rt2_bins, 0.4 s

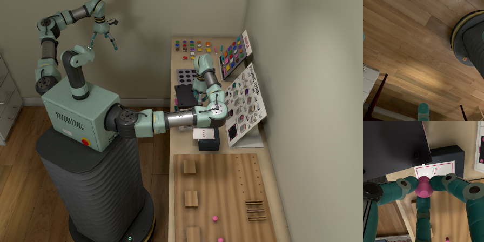R 471 -349 250, 0 -1 -100, -17 -98 1, 16, tips 0 -15 145, 14 9 145, -13 8 145. L 561 328 309, 0 0 -100, 0 -100 0, 142, tips 0 82 147, 71 -41 147, -71 -41 147. Base. Camera -634 -809 1391, 60 31 -74, 48 -88 2

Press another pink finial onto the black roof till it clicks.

0 159 196 131 128 126 132 254 128 128 128 128 128 128 128 128 128 128 128 128 128 128 128 0 128 128 128 128 128 128 128 128 128 128 128 128
